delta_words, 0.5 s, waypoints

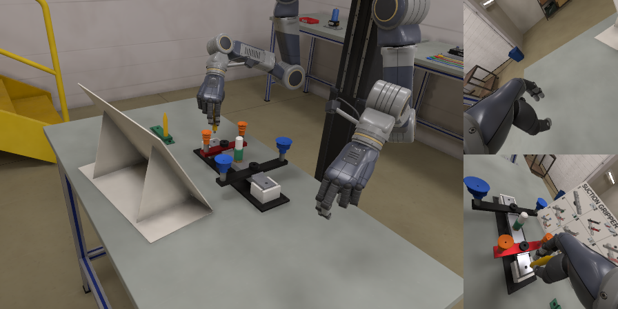R -29 507 1098, 0 100 0, -18 0 -98, 7, tips 15 33 124, 24 54 126, 6 55 125, -10 43 56, -22 42 51. L 233 471 628, 0 100 0, 68 0 73, 47, tips 15 -16 124, 23 -78 125, 7 -78 125, -10 -40 66, -22 -39 60. Base. Camera 635, 2 50 87, 100 -5 0

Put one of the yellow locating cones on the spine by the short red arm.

R down 7 near 1 tipaway 0 close 7t501511497i498494498m500494497r499500501l501499501 L right 0 open 1t500501500r500500500l500500500 B500500500
